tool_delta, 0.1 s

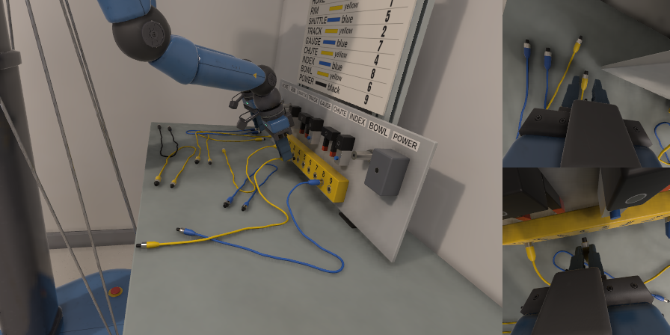R 133 288 826, 43 89 12, 26 0 -97, 13. L 70 298 1164, 37 91 20, 47 0 -88, 27. Base. Camera 362, 4 38 92, 99 -12 0

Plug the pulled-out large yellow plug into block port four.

R501500502500500500487 L500500500 B500500500
